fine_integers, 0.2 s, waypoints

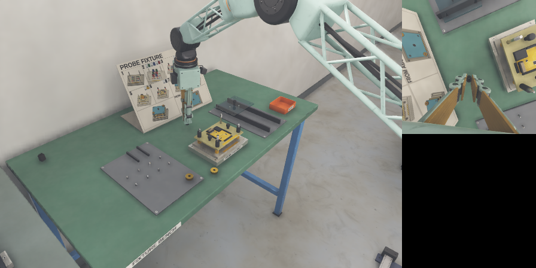R 1034 -200 60, 1 -1 -100, -87 49 -1, 15. Base. Camera 277 534 710, 55 -60 -57, -73 -68 1
103387,-19999,6019,-15805,27089,-191,1489,0,0,0

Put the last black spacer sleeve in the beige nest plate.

100396,-21391,9116,-15827,27129,-94,950,7,-9,-1
